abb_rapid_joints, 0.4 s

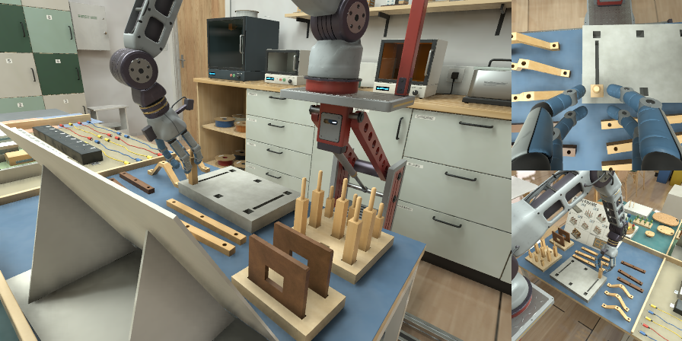R joints 14 59 95 -7 52 -97, 677 -140 98, -44 1 -90, 2 100 0, 30, tips 18 -23 147, 18 23 146, -18 23 147, -18 -23 147. Torso joints 520. Base. Camera 1093 470 356, -70 -62 -36, -67 74 3
MoveAbsJ [14.0,59.0,95.0,-7.2,51.7,-97.1], vmax, fine, tool0;
g_MoveTo 30.0;
Set_thumb [18.4,-23.3,146.9];
Set_index [18.4,22.7,146.3];
Set_middle [-18.4,23.1,146.8];
Set_ring [-18.4,-22.6,146.7];
Set_torso [519.6];
Set_base [0.0,0.0,0.0];

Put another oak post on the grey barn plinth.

MoveAbsJ [12.6,51.2,98.5,-5.8,55.9,-96.7], vmax, fine, tool0;
g_MoveTo 29.8;
Set_thumb [18.4,-23.5,146.3];
Set_index [18.4,23.2,146.7];
Set_middle [-18.4,23.0,146.9];
Set_ring [-18.4,-22.3,146.8];
